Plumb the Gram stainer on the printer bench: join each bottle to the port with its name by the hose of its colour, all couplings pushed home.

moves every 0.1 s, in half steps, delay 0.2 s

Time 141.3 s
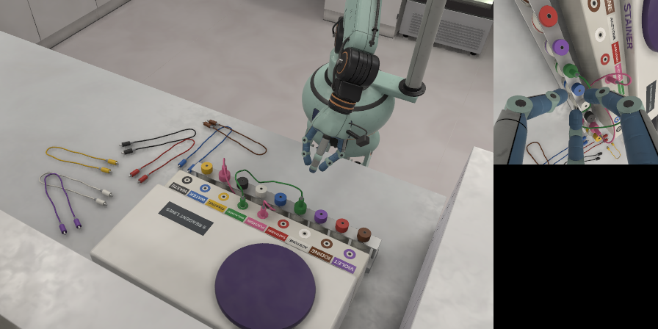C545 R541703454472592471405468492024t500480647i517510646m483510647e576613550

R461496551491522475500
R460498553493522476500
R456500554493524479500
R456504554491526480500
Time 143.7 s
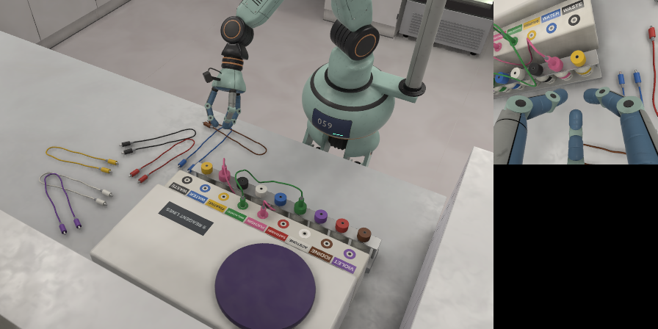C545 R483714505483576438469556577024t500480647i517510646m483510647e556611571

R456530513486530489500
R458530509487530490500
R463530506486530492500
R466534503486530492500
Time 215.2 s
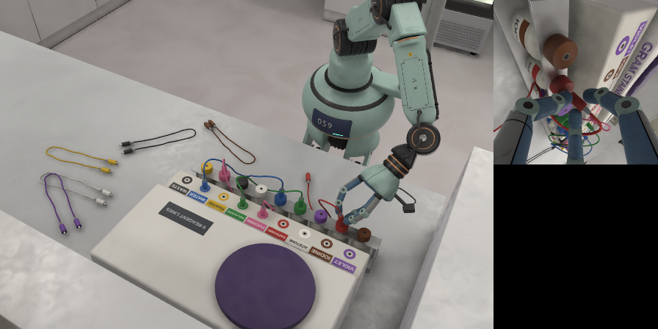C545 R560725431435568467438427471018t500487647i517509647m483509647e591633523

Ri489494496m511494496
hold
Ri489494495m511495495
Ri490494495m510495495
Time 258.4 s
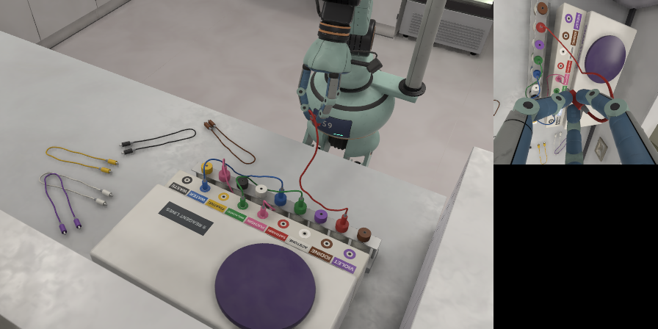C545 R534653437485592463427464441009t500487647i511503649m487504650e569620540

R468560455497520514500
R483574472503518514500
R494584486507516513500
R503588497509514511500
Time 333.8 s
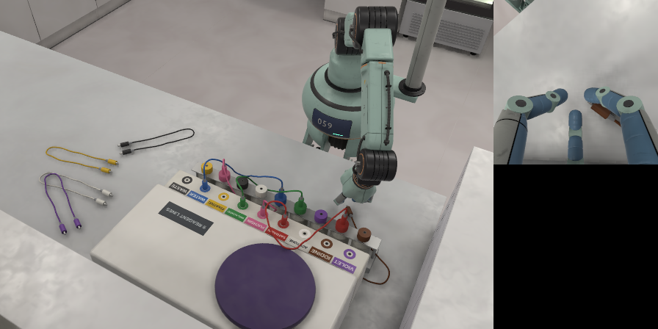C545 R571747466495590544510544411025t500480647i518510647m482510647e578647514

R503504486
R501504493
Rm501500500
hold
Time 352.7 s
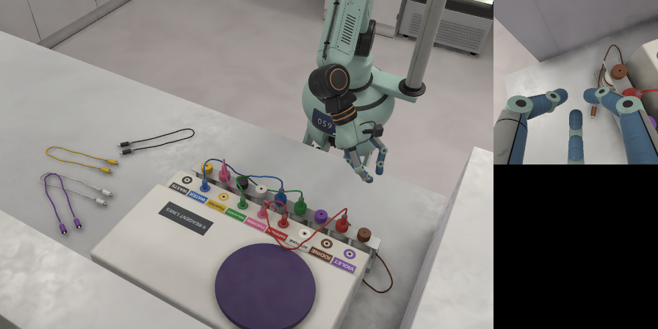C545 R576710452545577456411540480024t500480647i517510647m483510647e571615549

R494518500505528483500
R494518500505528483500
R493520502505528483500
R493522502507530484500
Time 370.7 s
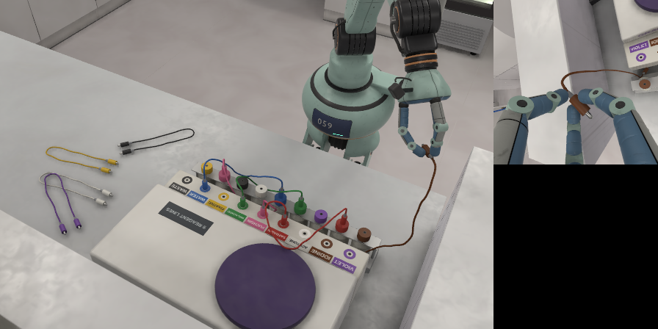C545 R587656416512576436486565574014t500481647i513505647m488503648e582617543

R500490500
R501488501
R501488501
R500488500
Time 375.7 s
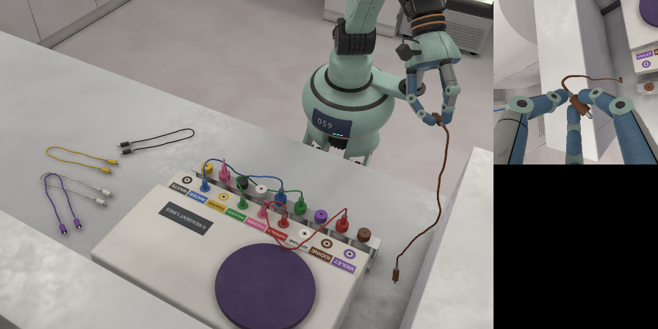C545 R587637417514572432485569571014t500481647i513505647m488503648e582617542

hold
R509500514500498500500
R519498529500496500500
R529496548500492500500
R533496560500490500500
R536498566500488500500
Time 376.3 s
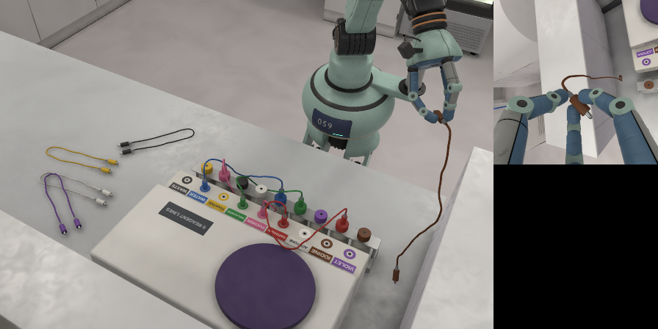C545 R589637419515572432484569570014t500481647i513505647m488503648e583615546

R538500567501486499500
R536500566501486499500
R536500563501486499500
R535500565501486501500
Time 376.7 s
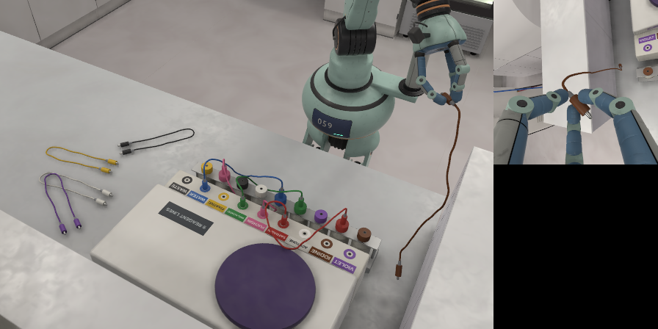C545 R597636434520572433478570568014t500481647i513505647m488503648e584608561

R534500566501486501500
R535500567501484499500
R531504569501482499500
R509512568503482500500
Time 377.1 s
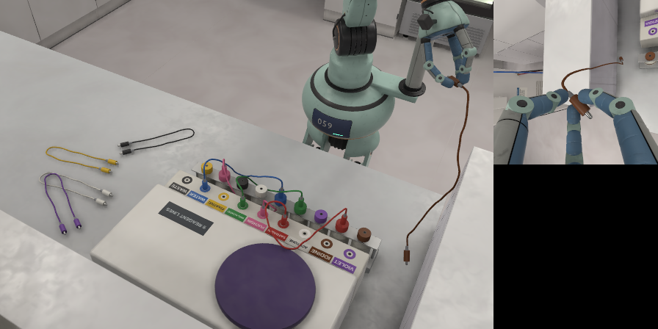C545 R605636448527572436471570566014t500481647i513505647m488503648e584604574

R485522567503482500500
R463528559501484501500
R448532550501486501500
R444532540503488500500
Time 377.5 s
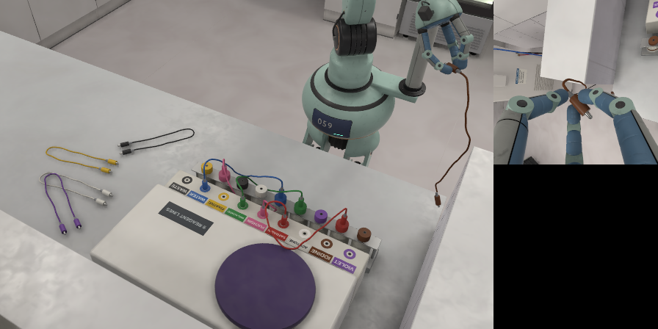C545 R607639463535572440463569562014t500481647i513505647m488503648e583602587

R441534535503490500500
R441534532501490501500
R440536531501490501500
R440538528501492501500
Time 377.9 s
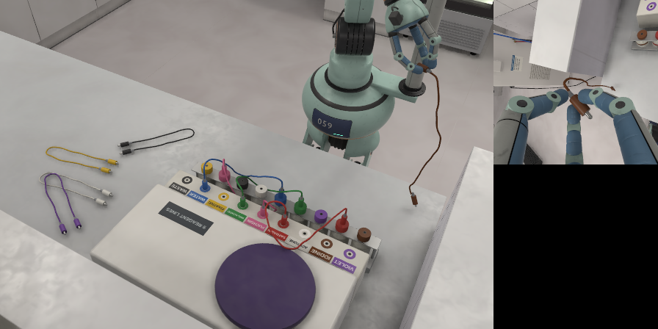C545 R595646473541572444457569558014t500481647i513505647m488504648e584602594

R440540528501492501500
R441538529501492501500
R441538529501494501500
R441538529501494501500
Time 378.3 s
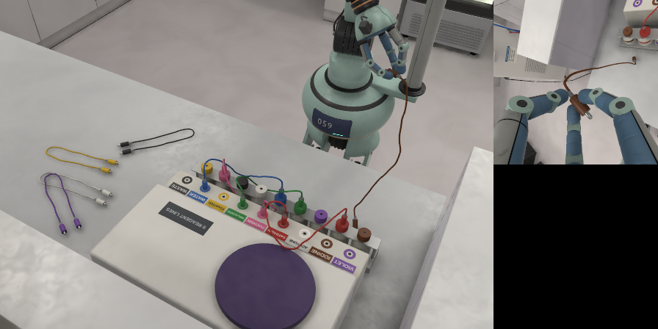C545 R582654480544573447453569555014t500481647i513505647m488504648e586602593

R440540531501494501500
R442538531501494501500
R441538532501494501500
R441538532501494501500
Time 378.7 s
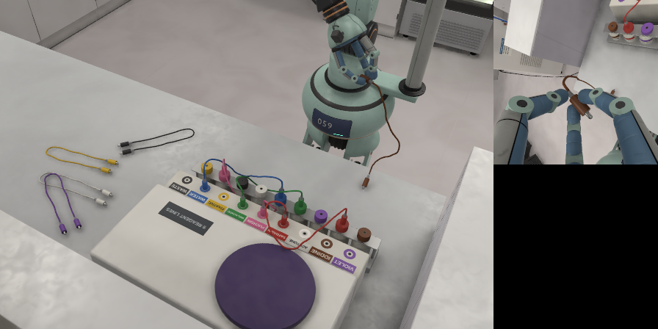C545 R569663486547573450450569553014t500481647i513505647m488504648e586602590

R441540529501494501500
R442540528501494501500
R442542531501494499500
R445544531500494500500
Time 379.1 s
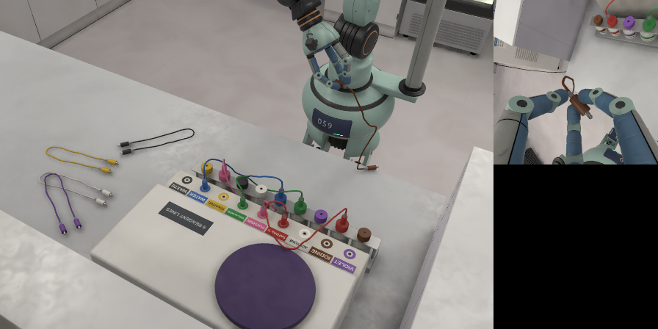C545 R556671493549573452447568551014t500481647i513505647m488504648e583603585

R447544529501496501500
R448544528501496501500
R447546526501496501500
R447548526501496501500
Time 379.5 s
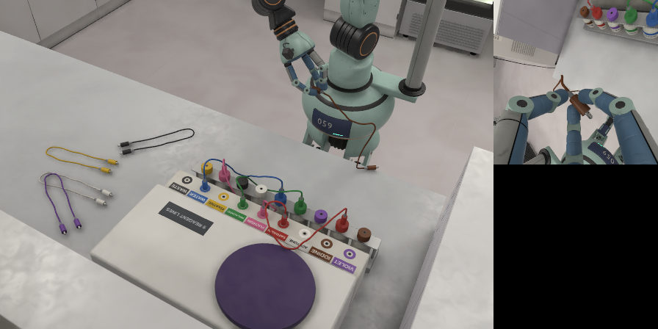C545 R544680500551573454446569548014t500481647i513505647m488504648e576604579

R448550528501496501500
R448552528
R449554526500498500500
R452556526
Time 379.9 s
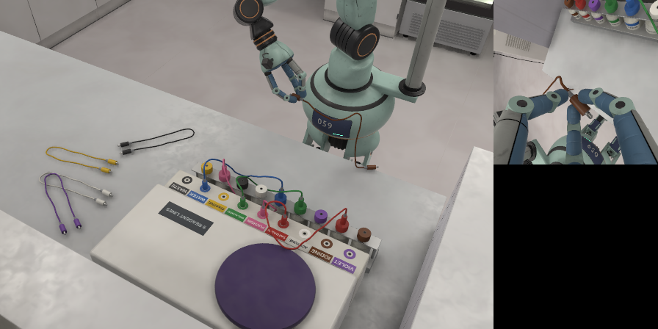C545 R532691506552573456444568547014t500481647i513505647m488504648e566607574

R455554523501498501500
R456554522
R458558520
R458562520
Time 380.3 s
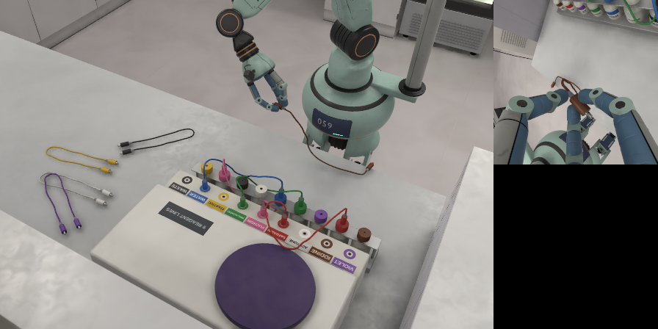C545 R521703512553573457443568546014t500481647i513505647m488504648e555611570

R458564520
R462564519
R463566518
R465568516
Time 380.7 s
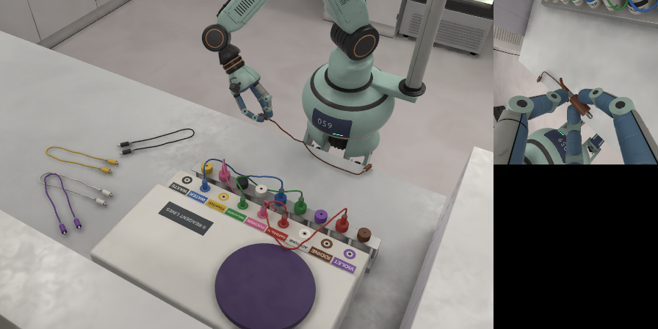C545 R512716516553573457443568546014t500481647i513505647m488504648e543617568

R466568515
R472568515
R476568513
R479566510
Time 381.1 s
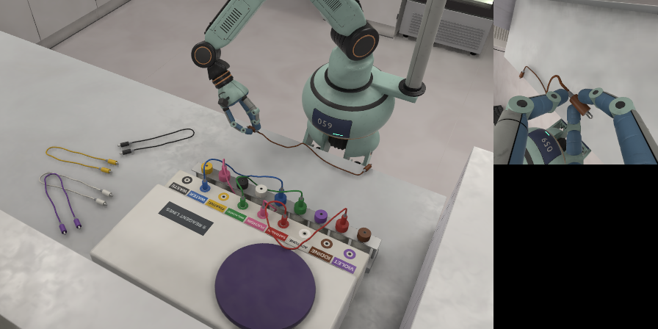C545 R504731520553573457443568546014t500481647i513505647m488504648e531626566

R480562509
R489546506
R494530503
R499514501
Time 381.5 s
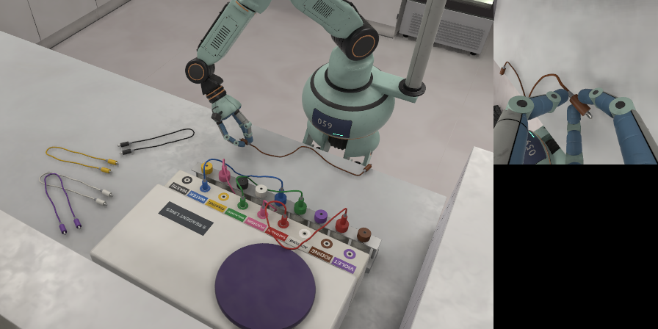C545 R499746522553573457443568546014t500481647i513505647m488504648e522636565

R500504500
hold
hold
R499500499
R496500499
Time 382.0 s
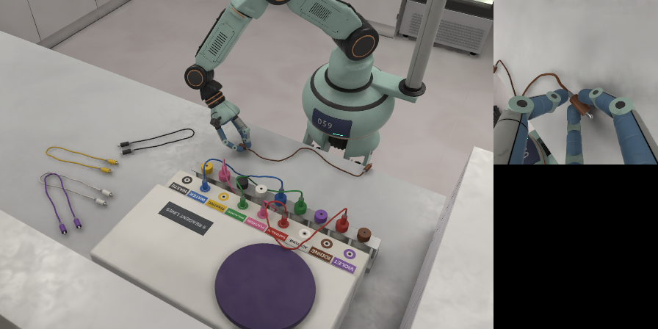C545 R499750523553573457443568546014t500481647i513505647m488504648e520638564

R493502499
R491502497
R490502496
R489504497
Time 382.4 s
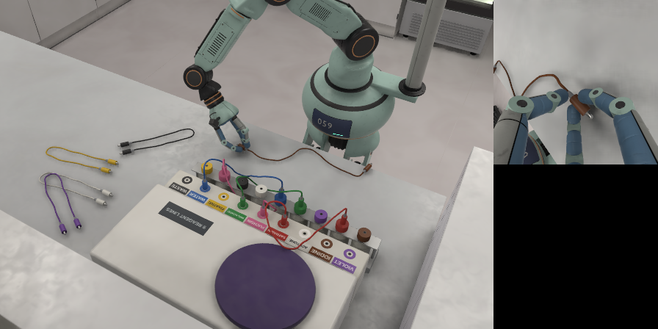C545 R497750523553573457443568546014t500481647i513505647m488504648e520639564

R489504497
R490504496
R490504496
R490504496
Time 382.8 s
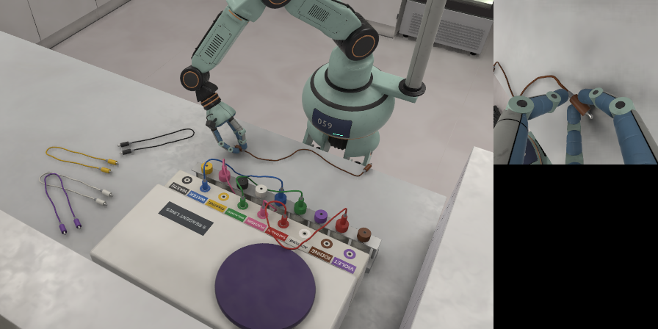C545 R495751522553573457443568546014t500481647i513505647m488504648e518640564

R491506497
R491506497
R493506499
R497504500
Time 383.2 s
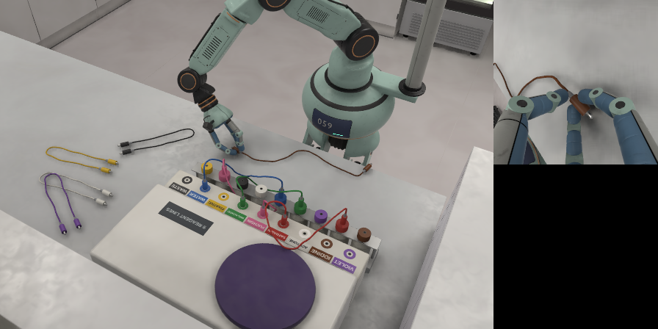C545 R493752521553573457443568546014t500481647i513505647m488504648e517642564

R497504500
R500502500
R500500500
hold
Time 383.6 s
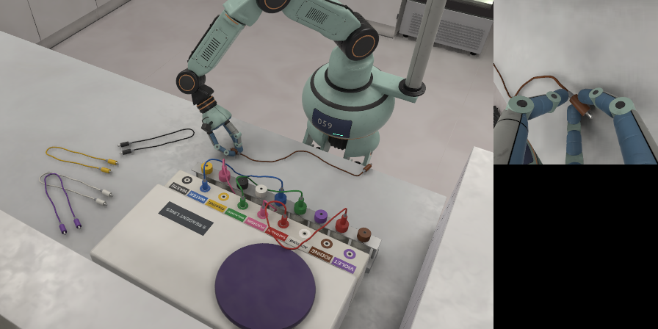C545 R492753521553573457443568546014t500481647i513505647m488504648e516643563

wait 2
Ri506504500m494503500
hold
Ri506503499
Ri506503499m494503499
Ri507503501m494504500
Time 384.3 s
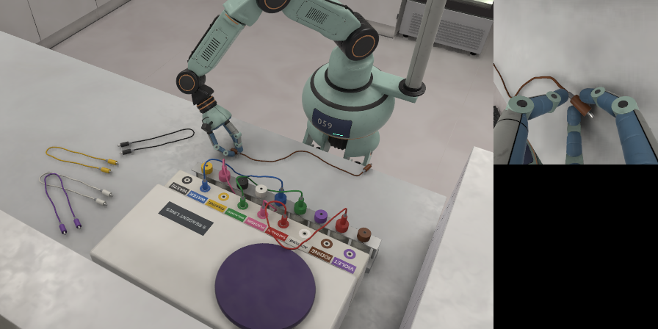C545 R492753521553573457443568546018t500481647i516506647m486505648e516643563

Ri502501501m493505500
Ri497499502m495506502
Ri493499501m498504503
Ri493499501m505501502
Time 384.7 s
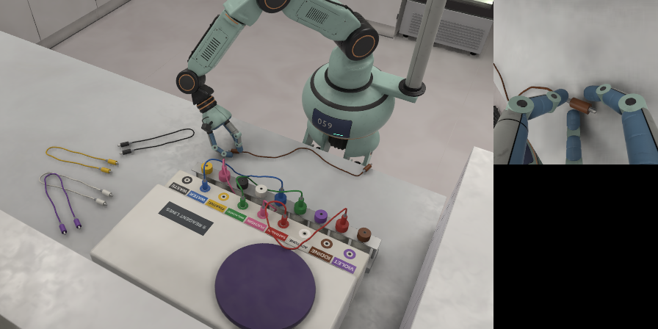C545 R492753521553573457443568546026t500481647i521508646m480507647e516643563

Ri493500500m508500501
Ri499500500m508501501
Ri504500500m507502501
Ri507501499m503503501
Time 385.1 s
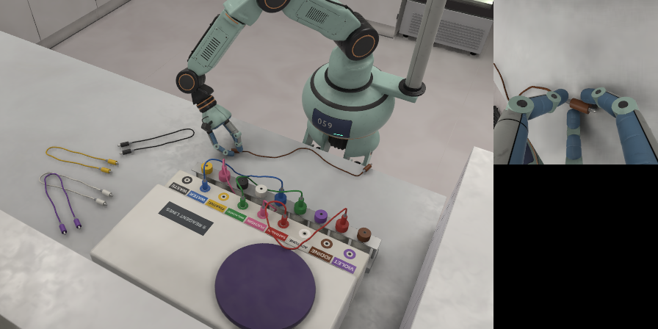C545 R492753521553573457443568546020t500481647i514507648m482507648e516643564

Ri507501499m499505501
Rm495506500
Ri500501500m495505499
Ri496502500m497504499
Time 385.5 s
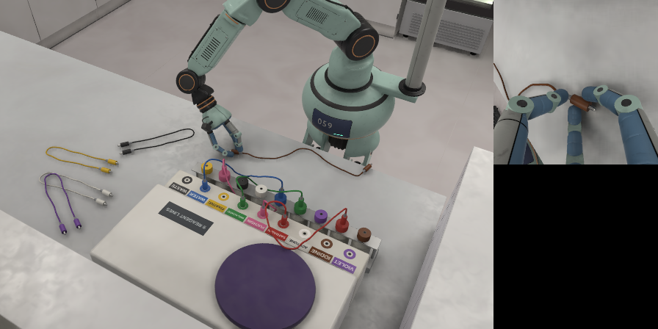C545 R492753521553573457443568546020t500481647i519507647m487506648e516643563

R500490500t500499500i496502500m497504499
R499470501i497503500m497504500
R508446500m498502500
R524430495m499500500
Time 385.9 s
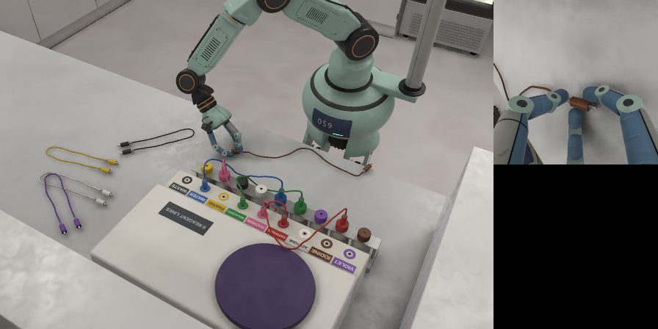C545 R492752521553573457443568546023t500481647i518509647m484509647e516643564

R542424488m500499500
R555430481
R566442478
R576454476
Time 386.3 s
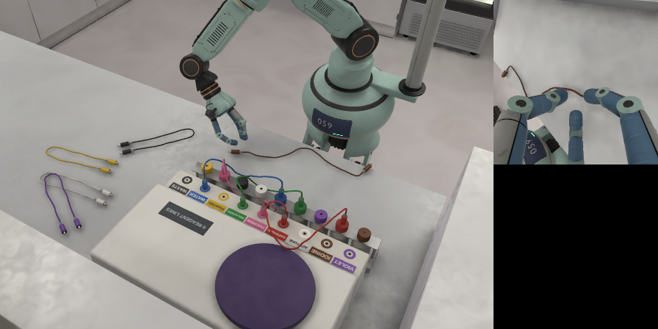C545 R497738520552574457443568546025t500480647i517510647m482510646e525632565

R580464475
R584472473499502499500
R586480472
R584488470500502500500
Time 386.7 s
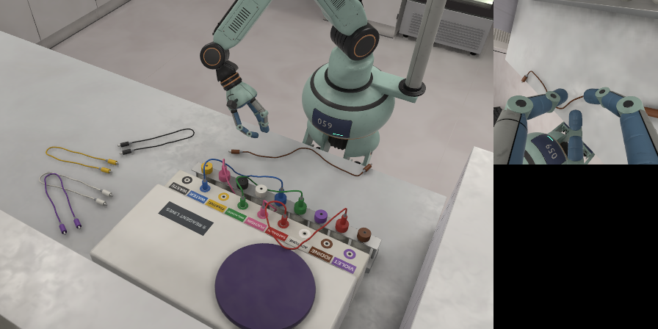C545 R513727514552574457443568546024t500480647i517510647m482510646e539621565

R584492468501504499500
R587494468500504497500
R587500470499502499500
R587506473500502500500
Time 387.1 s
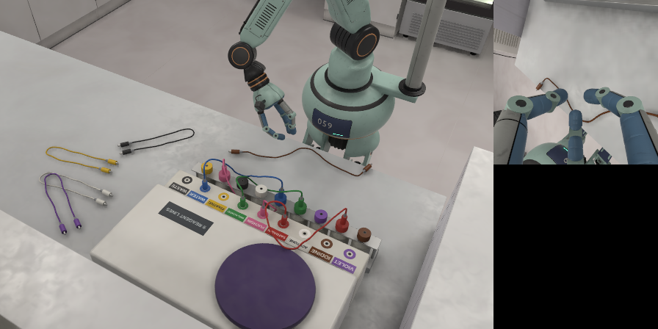C545 R532724508551574456444568548024t500480647i517510647m482510646e551614565

R587510473500504500500
R586510472
R584512470
R583516469499502499500
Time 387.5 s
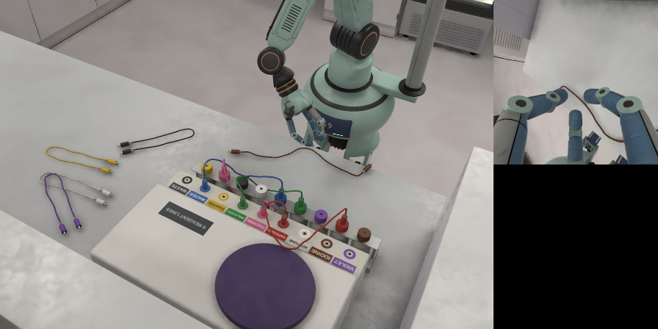C545 R552725501550574455445568549024t500480647i517510647m482510646e561611564

R580520469
R572526472
R555526478
R537518482
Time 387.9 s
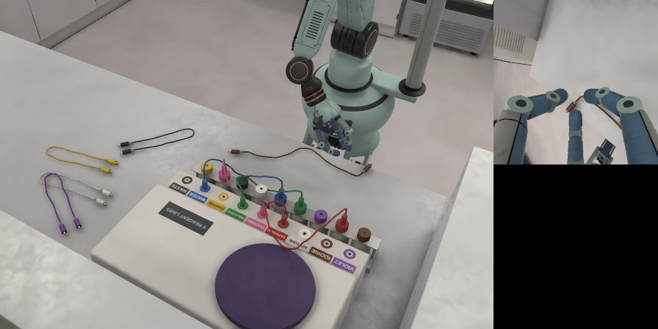C545 R570729495550573454446568550024t500480647i517510647m482510646e567610562

R520510488
R508504497
hold
hold
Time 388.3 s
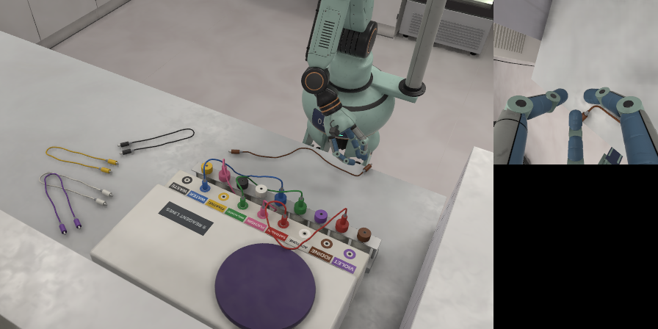C545 R579733491550573454446568550024t500480647i517510647m482510646e568611557

hold
R501500499500494500500
R503498500500484500500
R504498501500476500500
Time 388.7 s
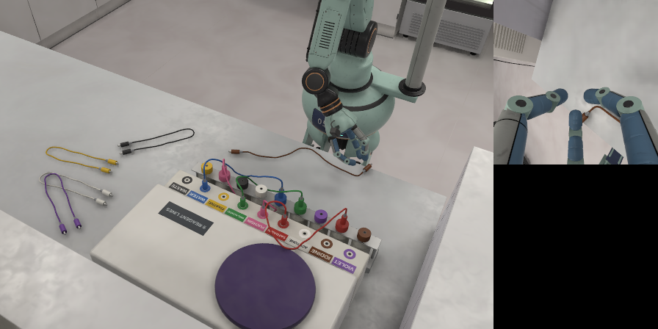C545 R580733491550573454446568549024t500480647i517510647m482510646e568611557

R506500503500470500500
R509500503500466497500
R509502503500466497500
R507502504501466499500
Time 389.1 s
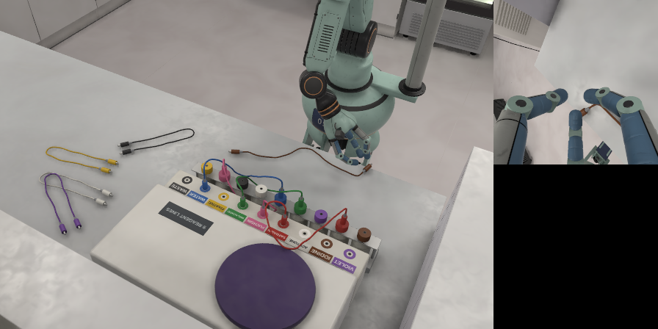C545 R581733492558573465437568538024t500480647i517510647m482510646e567613555

R507502504501466499500
R507502504500466497500
R507502504500466497500
R507502504500466500500
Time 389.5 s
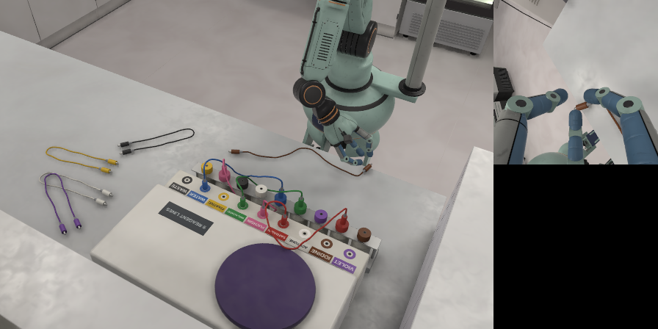C545 R583733493567572481431569520024t500480647i517510647m482510646e564616550

R509502506500466500500
R510504504500466497500
R510504504500466497500
R510504507501466499500
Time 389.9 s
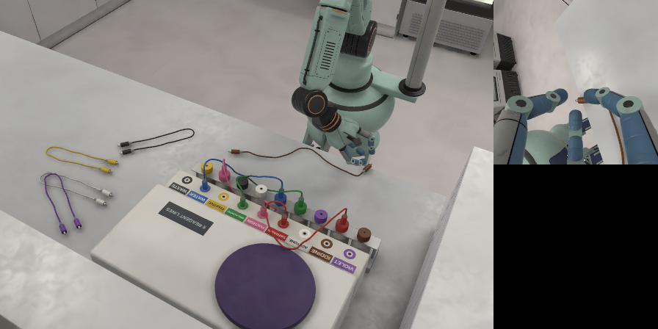C545 R585734495570572499428570502024t500480647i517510647m482510646e564620544

R510504507501466499500
R511506505499466499500
R511506505499466499500
R513510507501466499500
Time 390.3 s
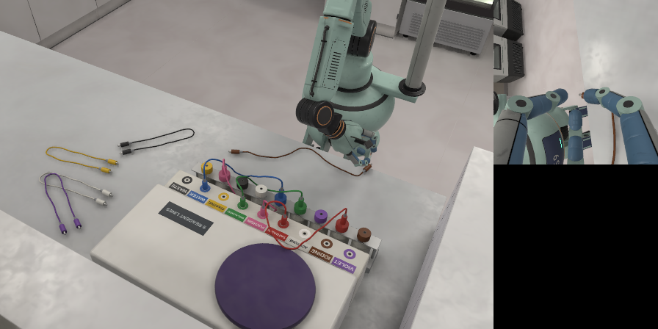C545 R587734496568571518431571483024t500480647i517510647m482510646e564623538

R511514508501466499500
R511522511500466497500
R513528513499468499500
R513538510500472500500
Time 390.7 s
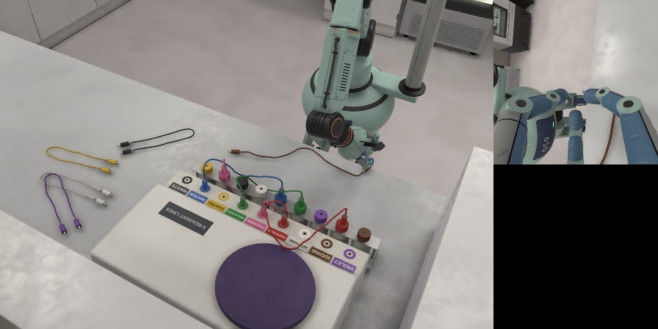C545 R589737499562570535439571466024t500480647i517510647m482510646e566627533

R511544508500478500500
R506538506500488500500
R503528503
R499514501
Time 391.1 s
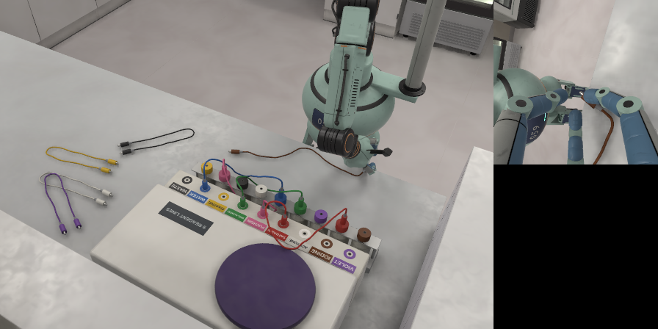C545 R592746501555570546447572455024t500480647i517510647m482510646e568633526

R500504500500500500500
R500500500
hold
hold
